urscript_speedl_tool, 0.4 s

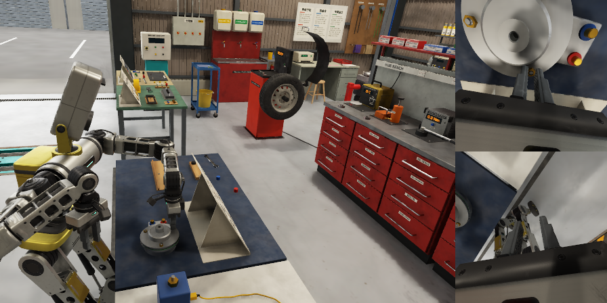R -358 654 758, 0 100 0, -39 0 -92, 29. L -169 815 1064, 0 100 0, -26 0 97, 12. Base. Camera 886, 3 41 91, 100 -6 0

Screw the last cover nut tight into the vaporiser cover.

speedl(in_tool([0.000, 0.000, 0.000, 0.00, 0.00, 0.00]), a=5) # right
rq_move(187) # right
speedl(in_tool([0.001, -0.001, -0.001, 0.00, 0.00, -0.24]), a=5) # left
rq_move(192) # left
set_base([0.000, 0.000, 0.000])
